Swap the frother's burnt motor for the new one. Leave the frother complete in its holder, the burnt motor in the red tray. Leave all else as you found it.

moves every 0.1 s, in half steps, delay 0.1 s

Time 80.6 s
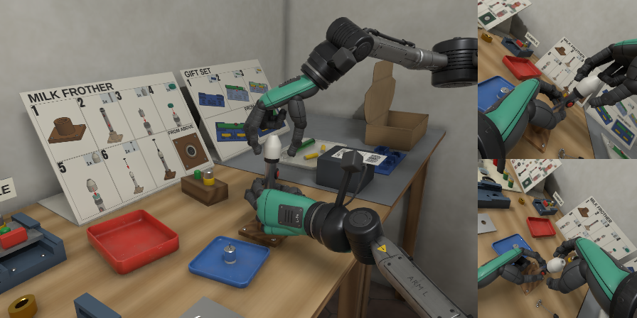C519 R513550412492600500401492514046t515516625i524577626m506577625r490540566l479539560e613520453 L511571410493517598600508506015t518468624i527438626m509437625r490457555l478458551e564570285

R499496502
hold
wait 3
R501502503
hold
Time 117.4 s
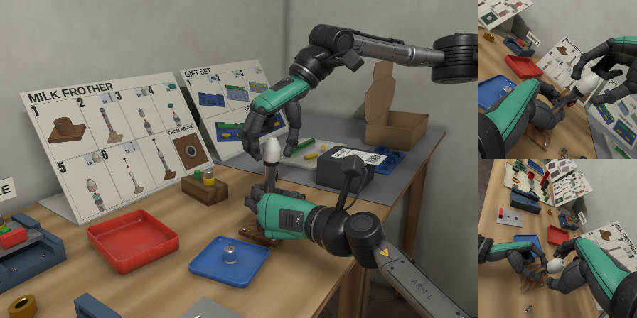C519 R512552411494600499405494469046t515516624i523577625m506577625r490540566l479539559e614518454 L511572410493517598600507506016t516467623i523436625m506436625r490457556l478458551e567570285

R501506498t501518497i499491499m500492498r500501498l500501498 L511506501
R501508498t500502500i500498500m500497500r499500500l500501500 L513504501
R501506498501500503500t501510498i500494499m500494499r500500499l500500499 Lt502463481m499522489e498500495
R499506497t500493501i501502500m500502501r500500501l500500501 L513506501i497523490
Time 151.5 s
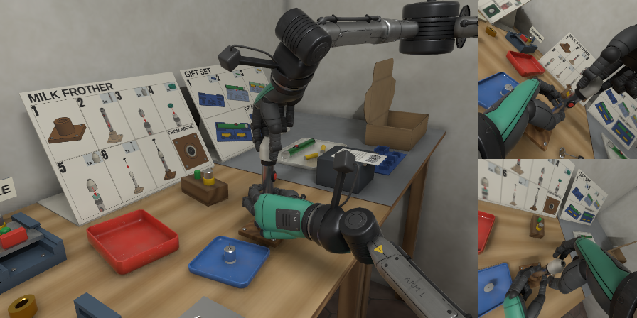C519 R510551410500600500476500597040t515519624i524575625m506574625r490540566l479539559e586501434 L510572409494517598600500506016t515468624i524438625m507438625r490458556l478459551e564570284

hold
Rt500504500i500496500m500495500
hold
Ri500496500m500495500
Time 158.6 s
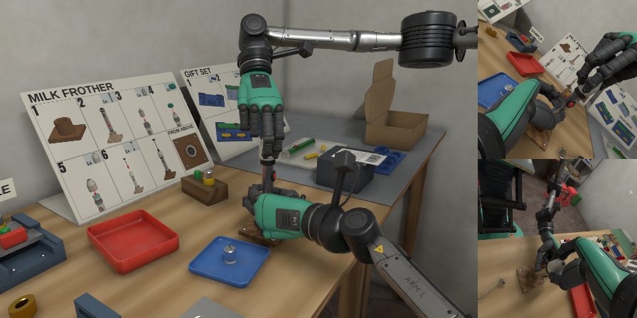C519 R510550412499600499513499401024t515528624i524566625m506568625r489543556l478542551e586507434 L510572409494517598600500506016t515468624i524437625m507438625r490458556l478459551e564570284

Rt501515496i499489497m500496499
Rt501512497i499491498m500497500
Rm500497499
hold
hold
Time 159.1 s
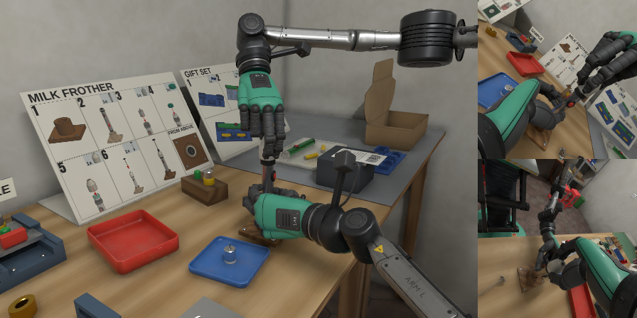C519 R510550412499600499515500401024t515528624i524566626m506568625r489543556l478542551e585506432 L510572409494517598600500506016t515468624i524437625m507438625r490458556l478459551e564570284

hold
R500496500
R500492500
hold
R500492500t501514496i499490497m500496499
Rt501517495i498489496m500495498
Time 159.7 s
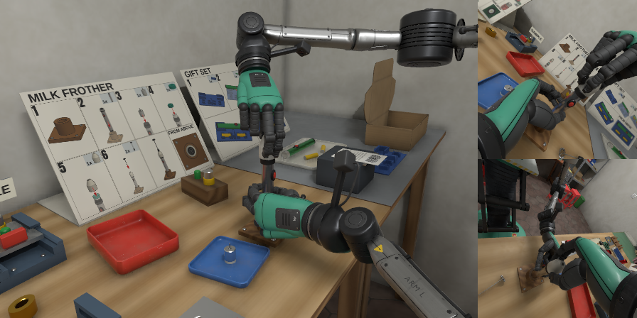C519 R510550412499600499515500401025t515528624i524566626m506568625r489543556l478542551e585506432 L510572409494517598600500506016t516468624i524437625m507438625r490458556l478459551e563570284

Rt501518494i498488496m500494498
hold
Rt501519494i498487496m500493498 Lt503465484i498517494
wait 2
R500500500 Li497516495
hold
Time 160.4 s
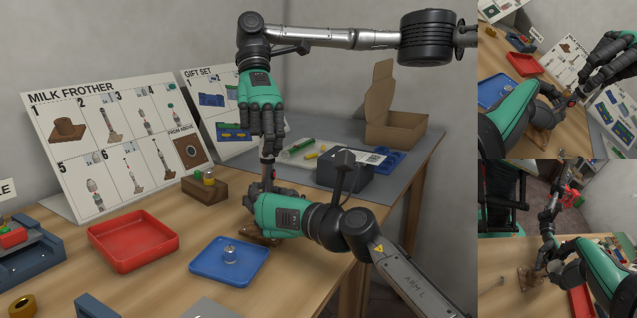C519 R510550412499600499515500401024t515528624i524566625m506568625r489543556l478542551e585506432 L510572409494517598600500506016t516468624i526437625m507438625r490458556l478459551e563570284

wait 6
R500498500
Rt501510498i499493499m500497499
Rt500499500i500499500m500499500
Ri500501500m500501500
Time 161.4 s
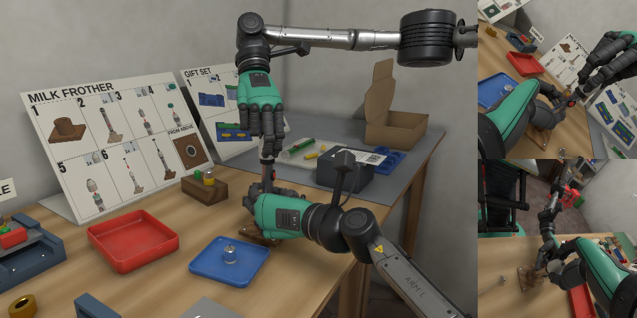C519 R510550412499600499515500401024t515528624i524566625m506568625r489543556l478542551e585506432 L510572409494517598600500506016t516468624i526437626m507438625r490458556l478459551e563570284

Rt500499500i500502500m500502500
Rt500499500i500502500m500503500
Rt500498500i500503500m500503500
Rt499494500i500507499m500505500r500498504l501498502
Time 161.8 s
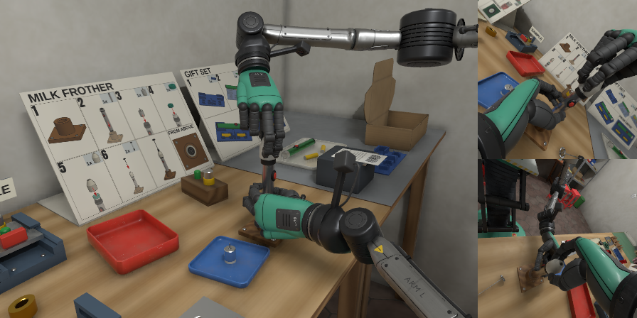C519 R510550412499600499515500401030t515525624i524569626m506570625r489543556l478542551e585506432 L510572409494517598600500506016t516468624i526437626m507438625r490458556l478459551e563570284

Rt500495500i499505499m500503500r500499504l500499503
Rm500502500r500498507l501498506
hold
Rt500499500r500500504l500500503
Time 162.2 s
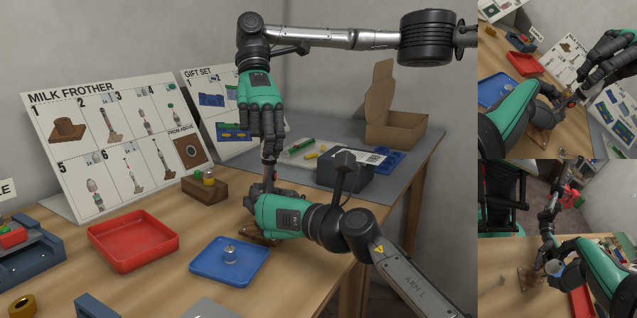C519 R510550412499600499515500401039t515520624i523574625m506574625r490541561l478540556e585506432 L510572410494517598600500506016t515468624i526438626m507438625r490458556l478459551e563570284

Rr500500502l500500502
Rr500500502l500500502
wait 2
R503502495501500498500r500499501
R504502493502506497500
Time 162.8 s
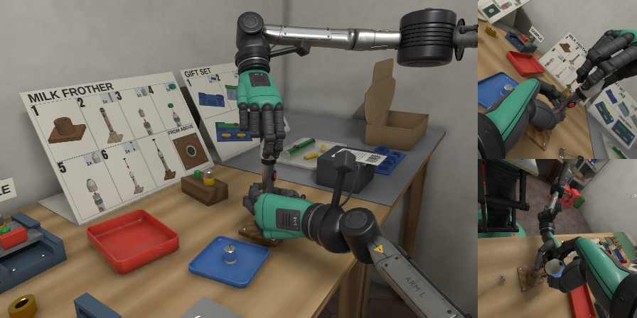C519 R510550412499600499515500401040t515519624i523574625m506574625r490541565l478539559e585506432 L510572410494517598600500506016t515468624i526438626m507438625r490458556l478459551e563570284

R504502493502538497500
R503500499501574498500
R503500502500594500500e582516583 Li496516494
R502498501499598502500
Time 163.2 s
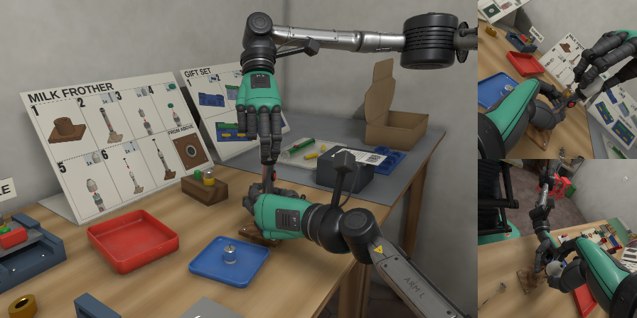C519 R510550411501600501490501400040t515519624i523574625m506574625r490540566l478539559e591509439 L510572409494517598600500506016t516468624i526438626m507438625r490458556l478459551e563570284

R501498498499598502500
R499500497499598502500
R501500498499598502500e550472537
R503498499499596502500
